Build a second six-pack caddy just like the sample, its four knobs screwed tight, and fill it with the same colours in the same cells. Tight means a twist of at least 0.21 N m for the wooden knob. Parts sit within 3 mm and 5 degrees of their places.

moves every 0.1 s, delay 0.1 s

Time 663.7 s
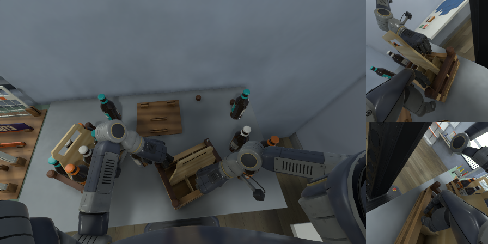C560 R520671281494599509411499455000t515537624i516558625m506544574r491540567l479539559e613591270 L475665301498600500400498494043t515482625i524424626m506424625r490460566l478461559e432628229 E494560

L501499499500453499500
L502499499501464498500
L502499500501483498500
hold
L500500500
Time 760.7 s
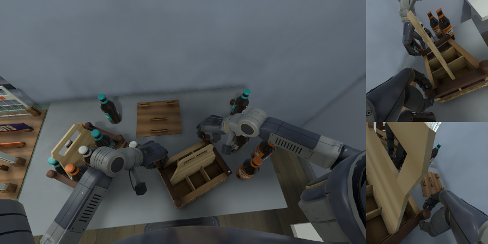C560 R524665327500600499416501553033t516523624i525571625m506573625r490542558l478541552e609597271 L476665301500600500420500439019t515471625i525437626m505438625r490457556l478458551e420623218 E494560

Ri499501500r500500504l500499503 Lm500503499
R499500499500499500500i500499500m501500500r500501503 Lt501488497
R499500498500488500500t500499500r500500502l500500502
R500500498500473500500
R501499500500464500500e498476535
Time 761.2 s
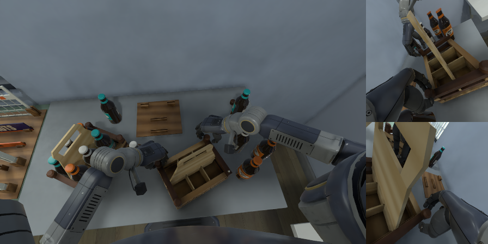C560 R525666327501600499407501536038t515521624i524573625m507574625r490541564l478540557e610590280 L476665301500600500420500439020t514472625i524438626m505438625r490457556l478458551e420623218 E494560

R500499501500461500500r500499501l500500502
R498498499500459501500
R498498498500456501500r500499501
R499499498500454501500l501499501e474498534
R499499499500454500500r500500501e470493537
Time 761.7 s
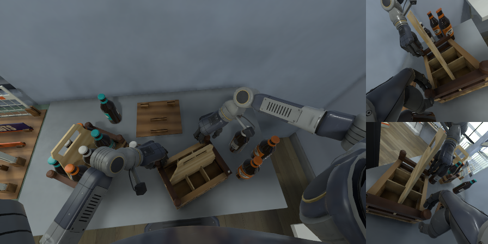C560 R524665327501600499406501466038t515520624i524573625m507574625r490540565l478540559e604589291 L476665301500600500420500439020t514472624i524438625m505438625r490457556l478458551e420623218 E494560

R499499500501454500500e467492536
R499500499500454500500e465492534
R500500499500459500500e467493529
R500499499500476500500
R500499499500492499500
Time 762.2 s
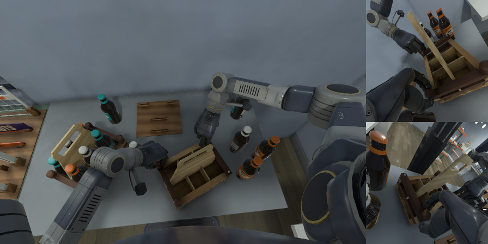C560 R524665327500600500459500409038t515520624i524573625m507574625r490540566l479539560e587585309 L476665300500600500420500439020t514472624i524438625m505438625r490457556l478458551e420622218 E494560

hold
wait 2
Ri500499500m500499500
R499500499t500505500i500495500m500495500
R498500499
Ri500495500m500495500
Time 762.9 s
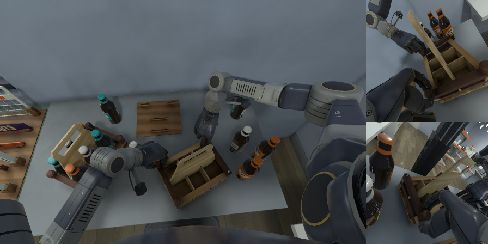C560 R524665327501600500462500408033t515523624i524570625m507571625r490540566l479539560e585584310 L476665301500600500420500439020t514472625i524438625m505438625r490457556l478458551e420622218 E494560

Rt500504500i500495500m500495500 Lt502488497i499510497
Ri500495500m500495500
Rt500504500i500495500m500495500
Rt500499500i500495500m499500500
Ri500495500
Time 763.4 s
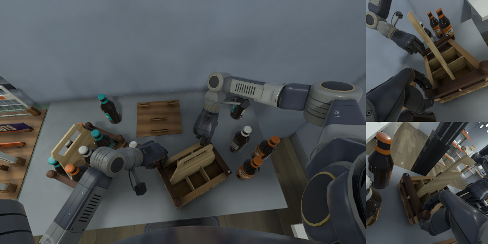C560 R524665327501600500462500408022t515527624i524564626m507565626r490540566l479539560e585584311 L476665301500600500420500439020t514472625i524438626m505438625r490457556l478458551e420622218 E494560

Rt500504499i500498499m500497499
R500499499501501500500t501511498i499496498m500494498r500500498l500500498
R500499499500506500500r500500497
R501499499500512501500t501511497i499494498m500494498l501500497
R500500499500515501500t501511497m500493498r500500497
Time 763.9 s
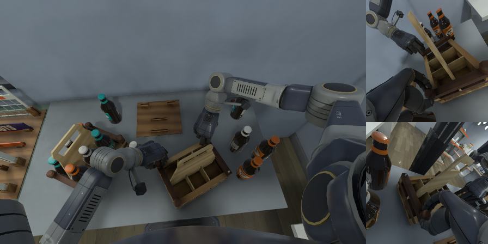C560 R524665327501600500453500412020t515528624i524562625m506564625r490540564l479539558e587585309 L476665301500600500420500439020t514472625i524438626m505438625r490457556l478458551e420622218 E494560

R500500499500516500500t501512497r500500497l501501497
R500499499500515500500i498494498m499492497r500500497e511501491
R500499499500515500500t501513497r500500497l500500498e511500491
R500499499500515500500r500500497l500500498e511501490
R500499499500515500500i499493498l500500498e511502489
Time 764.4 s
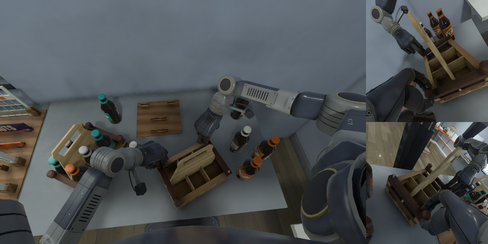C560 R524666327501600500430500429019t515529624i523562625m506564625r491540559l479539554e594587303 L476665301500600500420500439020t514472625i524438626m505438625r490457556l478458551e420622218 E494560

R500499499501515500500r500501498l500501498e511502489
R500499499501516500500t501514496m500492497l500501498e511502489
R500499499500516500500r499501498
R500499499500515500500m500491497r499501499l500501499
R500499499500515500500t501515496
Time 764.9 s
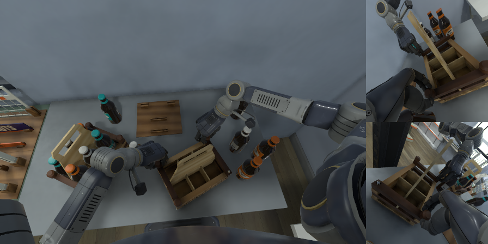C560 R524666327501600500412501452019t515529624i524561625m506564625r490541557l479541552e599588297 L476665301500600500420500439020t514472625i524438626m505438625r490457556l478458551e420622218 E494560

R500499499500515500500
R500499499500515500500i499492498r500502499
R500500499500515500500t501516495e509499490
R501500499500515500500m500490496
R501499499501515500500
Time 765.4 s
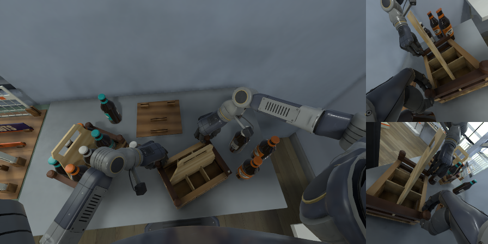C560 R524666327501600499402500479019t515529624i524561625m506564626r490543556l478541551e604589291 L476665301500600500420500439020t514472625i525438626m505438625r490457556l478458551e420622218 E494560

R500499499501515500500
R500499499500515500500
R500499499500515500500e507496493
R501499499500515500500
R501499499500515500500
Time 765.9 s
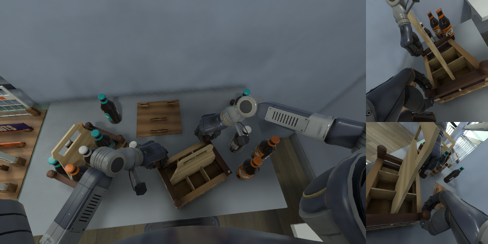C560 R524665327500600499400500508019t515529624i524561625m507564626r490543556l478541551e608588285 L476665301500600500420500439020t515472624i525438626m505438625r490457556l478458551e420623218 E494560

R501500499500516499500
R500500499500516499500 Lt502488497m501504498
R500499499500515500500 Lt502487497i497511496
R500499499501515500500 Lt502485496i497512496m500505497
R501499499501515500500 Lt502484495i497513495m500506497
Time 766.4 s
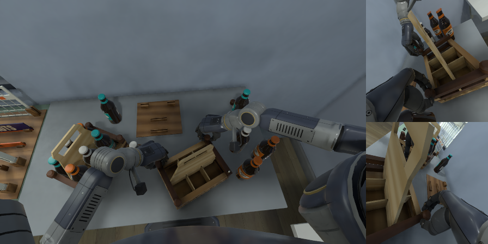C560 R524665327500600499407500537019t515529624i524561625m507564625r490543556l478541551e610588281 L476665301500600500420500439020t515472624i524437626m506437625r490457556l478458551e420622218 E494560

R501499499500515500500
R500500499500514499500e498514486 Lt502484496
R500500499500509499500
Rt502516495
hold
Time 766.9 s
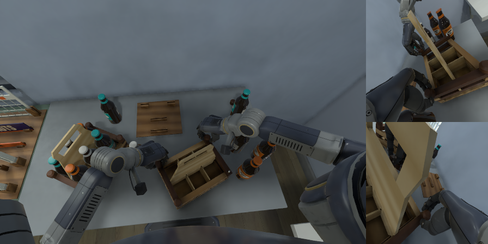C560 R524665327500600499416500554019t515529624i524561625m507564625r490543556l478541551e610593275 L476665301500600500420500439019t515471624i524437625m506437625r490457556l478458551e420623218 E494560

hold
Rt501508498i499496499m499495498
Rt499500500i500499500m500499500
Rt500498500i500501500m500501500
Rt500497500i500503500m500503500
Rt500497500i500504500m500504500
R500499499t500493500i500510500m500508500r500499502l500499502
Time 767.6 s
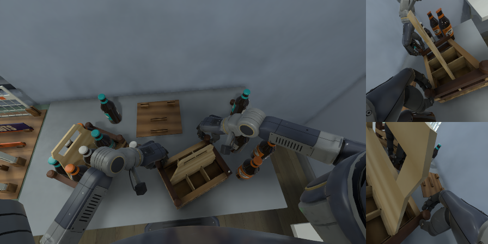C560 R524665327500600499416501554024t515526624i525564626m506567626r490543556l478541551e610593275 L476665301500600500420500439019t514471625i524437625m506437625r490457556l478458551e420623218 E494560

Rt500495500i500511499r500497503l500499504 Lt502487496i498512496m500505498
Rt500496500i499507499m500504499r500499505l500499503 Lt502489497i499510497m500504499
Ri499502500r500499503l501499505
Rr500500502
R499500498500493500500r500500502l501499504
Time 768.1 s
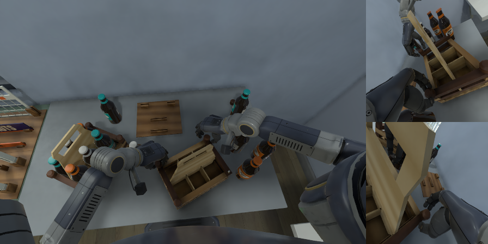C560 R524665327500600499416501554038t515520624i524574625m506574625r490541561l479540556e610593275 L476665301500600500420500439020t515472625i525437626m506438625r490457556l478458551e420623218 E494560

R500500498500480500500r500500502l500500502
R501500500500471500500r500500502e498469535
R500499502500467500500r500500502l500500501e492487525
R499499500500464500500r500500502e488502518
R498499498500461501500r500500502e484507518
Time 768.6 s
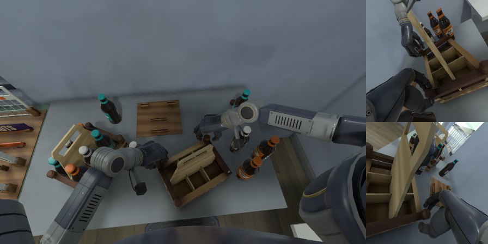C560 R524666327502600499401502511039t515520624i524574626m506574625r490541564l479539559e609584287 L476665301500600500420500439020t515472625i525438626m506438625r490457556l478458551e420622218 E494560

R498498498500458501500e479506524
R499499499500455500500r500499501e474502530
R500500499500454500500e469499533
R500500499500454500500e466495533
R500499499500454500500e464493532
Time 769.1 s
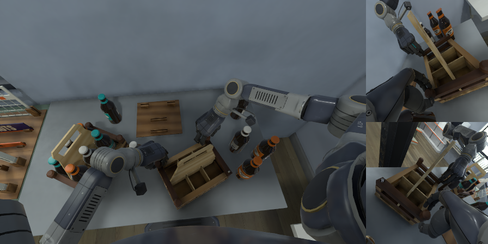C560 R524666327501600500430500428039t515520624i524574626m506574625r490540566l479539560e593585304 L476665301500600500420500439020t515472625i525438626m506438625r490457556l478458551e420622218 E494560

R499499499500460500500e467493526
R499499498500478500500
R500499498500493499500
hold
R501500499
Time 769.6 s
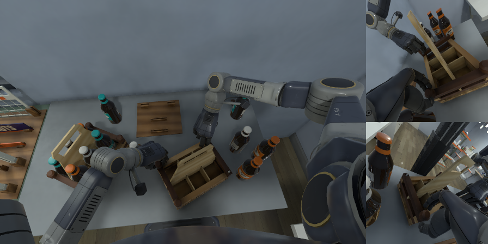C560 R524665327501600500462500407039t515520624i524574626m506574625r490540566l479539560e585583312 L476665301500600500420500439020t515472625i525438626m506438625r490457556l478458551e420622218 E494560

hold
Rt500501500i500498500m500499500
Rt500505500i500494500m500496500
hold
Rt500504500i500494500m500496500
Rt500504500i500494500m500496500
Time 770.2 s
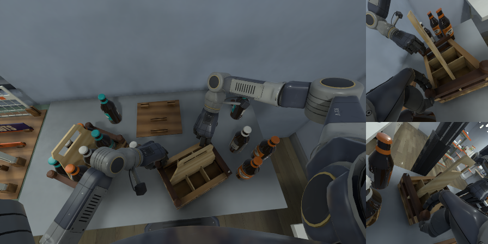C560 R524665327501600500462500408030t515524624i524568626m506570625r490540566l479539560e585583311 L476665301500600500420500439020t515472625i525438626m506438625r490457556l478458551e420622218 E494560

Ri500494500m500496500
Rt500504500i500494499m500496500
Rt500499500i500494500m500496501
Ri500499500m500496501
R500499499500505500500m500495500
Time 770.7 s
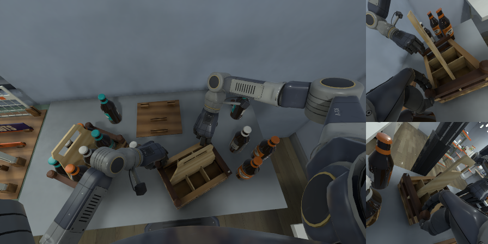C560 R524665327501600500462500408022t515526625i524562626m506564626r490540566l479539560e585583311 L476665301500600500420500439020t515472625i525438626m506438625r490457556l478458551e420622218 E494560

R500500499500511500500t500503500i499496499m500499499
R501500499501514500500t500509498i499493498m500496498r500501499l500500499
R501499500501515500500t501514497i499491498m500494497r500500497l501500497
R500499500500516501500m499493497e512501491
R500499500500516500500t502514496i498492497m499492496r500500497l501500497
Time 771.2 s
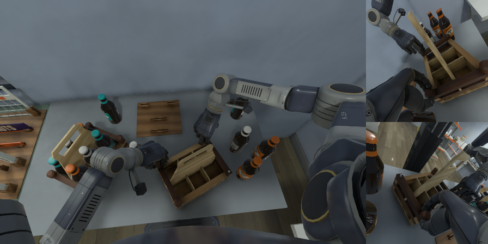C560 R524665327501600500442501418019t514528624i524560626m507564626r490540564l479539558e591584307 L476665301500600500420500439020t515472625i525438626m506438625r490457556l478458551e420622218 E494560

R500499499500515500500t502514496i498492497m499491497r500500497l500500497
R500499499500515500500t503516496i498491497r500500497
R500499499500515500500m500491497r500500497l500500498
R501500499501515500500t503516495m500491496r500501497l500501498
R501500499501515500500l500501498e512500490
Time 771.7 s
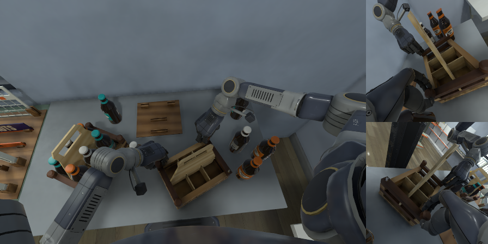C560 R524666327501600499423500436018t515528624i524560626m506563626r490540560l479539554e596586302 L476665301500600500420500439020t515472625i525438626m506438625r490457556l478458551e420622218 E494560

R501500499500515500500r500501498l500501498e511499491 Lt502488497
R501499499500515500500 Lm499505498
R501499499500516500500 Lt502487497i498511497
R501500499500516500500r499501499l500501499 Lt502485496i498512496m500506497
R501500499500515500500
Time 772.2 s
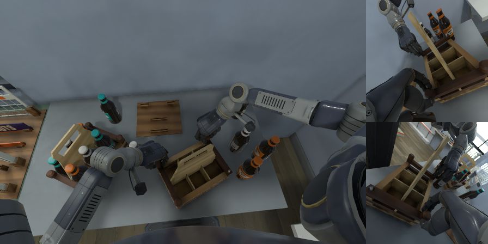C560 R524665327500600499408500461018t515528624i524560626m506563625r490541557l479540552e602586296 L476665301500600500420500439020t515472625i525437626m505438625r490457556l478458551e420622218 E494560

R500499499501515500500e508497491 Lt502486496i497512496
R500499499501515499500i498490496r500501499 Lt502484496
R501499499500515499500
R501500499500515500500
R501500499500515500500 Li498513495
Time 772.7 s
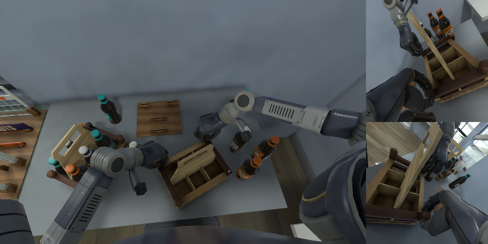C560 R524665327500600499400500492018t515528624i524560625m506563625r490542556l478541551e607585290 L476665301501600500420500439019t515471625i524437626m506438625r490457556l478458551e420622218 E494560

R501499498500515500500e507494495
R501499498501515499500
R501500499501515499500
R500500499500515499500
R501500499500516500500
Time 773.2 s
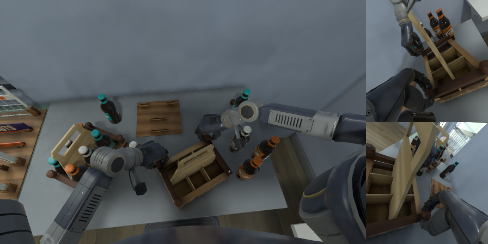C560 R524665327500600500402500518018t515528624i524560625m506563625r490542556l478541551e609582288 L476665301500600500420500439019t515471625i525437625m506438625r490457556l478458551e420623218 E494560

R501500499500516500500
R501500499500515499500
R500499499500515499500
R500500499500515500500
R500500499500511500500
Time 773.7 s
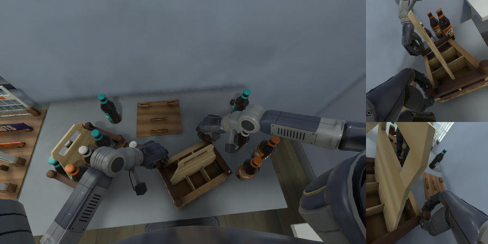C560 R524665327500600499412501548018t515528624i524559625m506563625r490542556l478541551e611587280 L476665301500600500420500439019t515471625i525437625m506437625r490457556l478458551e420623218 E494560

hold
hold
hold
Rt502514496i498491497m499492497r500501500
R501499499t501507499i499496499m500497499
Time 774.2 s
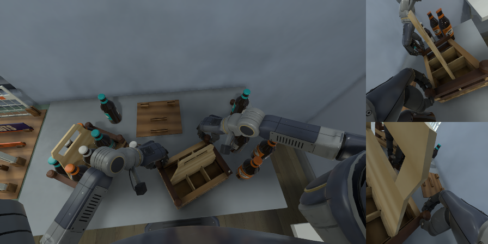C560 R523665327500600499416501554018t515528624i524559625m506563625r490542556l478541551e611590279 L476665301500600500420500439019t515471625i525437625m506437625r490457556l478458551e420623218 E494560

Rt500499500i500501500m500501500r500499500
Rt500498500i500502500m500502500r500499500
Rt500497500i500502500m500503500
Rt500496500i500503500m500503500
Rt500493500i500512500m500508500r500499502l500499502
